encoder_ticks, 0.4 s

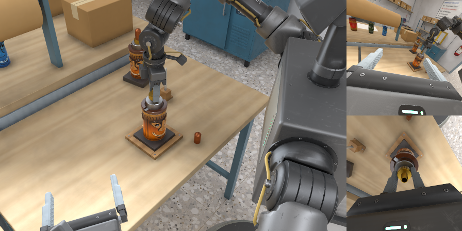R joints 118 17 -109 108 -72 22 146, 489 -123 209, 0 0 -100, -55 83 0, 35. L joints 7 58 35 122 -60 28 -95, 453 364 349, 56 -83 -7, -82 -56 10, 110. Torso joints 673. Base. Camera 205 648 860, 20 -71 -67, -95 -30 4
3392,2241,804,3272,1233,2302,3711,35,2125,2711,2450,3441,1369,2364,970,110,673,0,0,2048

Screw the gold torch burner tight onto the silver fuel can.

3390,2241,804,3273,1234,2299,3712,49,2125,2711,2452,3443,1368,2364,971,110,673,0,0,2048
